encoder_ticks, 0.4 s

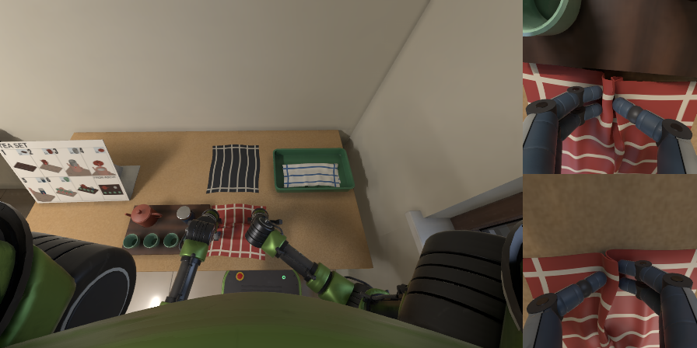R joints -54 -14 104 -32 -67 -121, 316 13 774, -2 0 -100, -100 -3 2, 12, tips 0 -12 139, 12 16 142, -12 17 142. L joints -8 -33 117 -9 -45 -166, 309 199 773, -2 0 -100, 100 3 -2, 11, tips 0 12 139, 12 -17 143, -12 -16 143. Torso joints 667. Base. Camera 97 2 1655, 48 1 -87, 2 -100 0
1436,1885,3236,1678,1282,668,12,0,-12,139,12,16,142,-12,17,142,1952,1672,3375,1946,1532,163,11,0,12,139,12,-17,143,-12,-16,143,667,0,0,2048

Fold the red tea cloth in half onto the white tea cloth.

1439,1888,3234,1683,1281,663,66,0,-43,146,12,43,147,-12,39,147,1954,1674,3375,1949,1531,160,72,0,46,146,12,-44,147,-12,-44,147,667,0,0,2048
